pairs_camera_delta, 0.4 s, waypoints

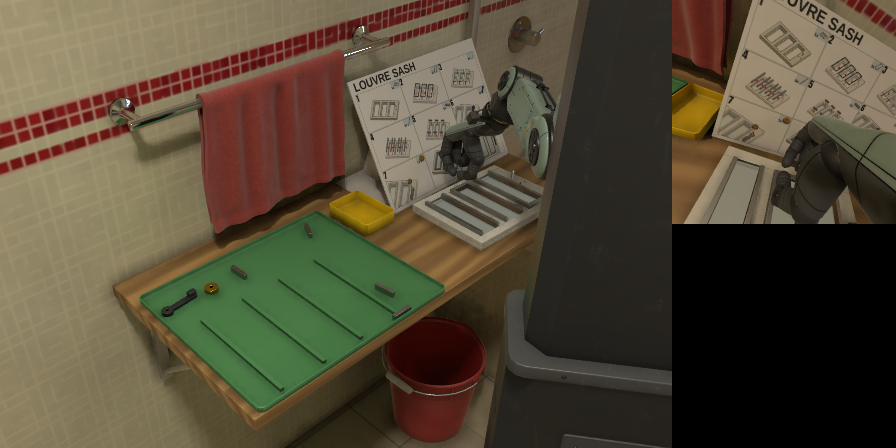R 269 -101 1551, -7 91 40, -46 -39 80, 0, tips 23 43 129, 24 71 131, 8 52 89, -14 49 78. Base. Camera 832, 0 -84 -55

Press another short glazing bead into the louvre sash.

position x=-31 y=+35 z=-50 rotation rx=+2.6 ry=+10.6 rz=+6.9 thumb thumb_x=+0 thumb_y=+0 thumb_z=+0 index index_x=+0 index_y=+0 index_z=+0 middle middle_x=+0 middle_y=+0 middle_z=+1 ring ring_x=+0 ring_y=+0 ring_z=+0 | base forward=+0 left=+0 turn_left=+0.0
